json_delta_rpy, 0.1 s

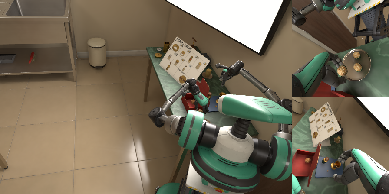R 596 80 1052, 1 0 -100, 99 12 1, 45, tips 15 17 125, 24 77 125, 7 77 126, -10 40 66, -21 39 59. L 461 154 859, 4 -19 -98, 45 88 -15, 33, tips 15 -21 124, 24 -70 125, 6 -69 125, -10 -41 57, -21 -41 52. Base. Camera -661 261 1920, 70 19 -68, 34 -94 10

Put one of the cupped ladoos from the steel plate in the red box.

{"left": {"position": {"x": 20.9, "y": 16.1, "z": 4.2}, "rotation": {"roll": 1.8, "pitch": 0.3, "yaw": -0.3}, "grip": 0.20, "ring": {"ring_x": 0.2, "ring_y": -1.0, "ring_z": -0.2}}}
